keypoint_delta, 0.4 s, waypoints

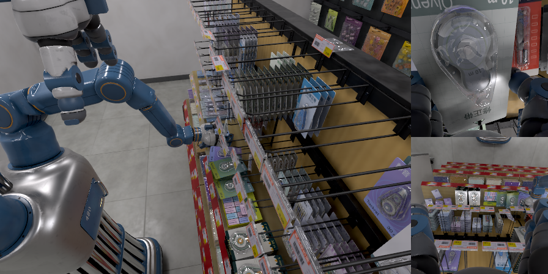R -158 128 259, 0 100 0, -15 0 99, 115, tips 0 -72 116, 15 70 117, -15 70 117. L 65 614 679, 94 20 26, -25 -8 97, 49, tips 0 38 115, 15 -36 116, -15 -33 115. Camera 783, -2 68 73, 100 3 0

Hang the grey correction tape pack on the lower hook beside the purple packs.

L506503501504500486496498515t500483494i500506500m501507499
